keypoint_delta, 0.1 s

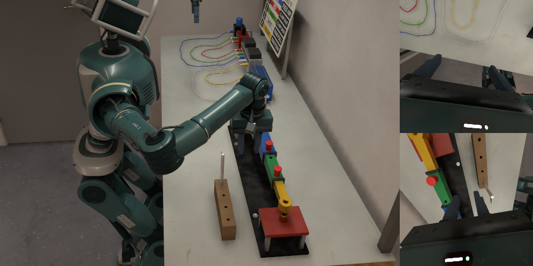R 143 712 917, 1 100 2, -100 1 -9, 34. L -19 598 1719, 0 100 0, 9 0 -100, 110. Base. Camera 943, 0 58 81, 100 0 0

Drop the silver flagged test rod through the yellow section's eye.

R455501521498501498498500498 L500500500
